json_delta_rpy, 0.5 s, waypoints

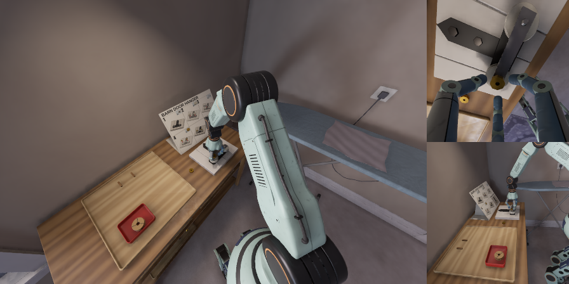R 504 -39 92, 0 0 -100, -96 -29 0, 45, tips 0 -30 147, 26 15 147, -26 15 146. Base. Camera 43 177 790, 60 -27 -75, -42 -91 0

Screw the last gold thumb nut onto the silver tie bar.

{"arm": {"position": {"x": 0.5, "y": 6.8, "z": 20.9}, "rotation": {"roll": 0.0, "pitch": 0.0, "yaw": 13.2}, "thumb": {"thumb_x": 0.0, "thumb_y": -0.7, "thumb_z": 0.1}, "index": {"index_x": -0.2, "index_y": 0.0, "index_z": 0.1}, "middle": {"middle_x": -0.1, "middle_y": 0.1, "middle_z": -0.1}}, "base": {"forward": -0.1, "left": 0.0, "turn_left": 0.0}}
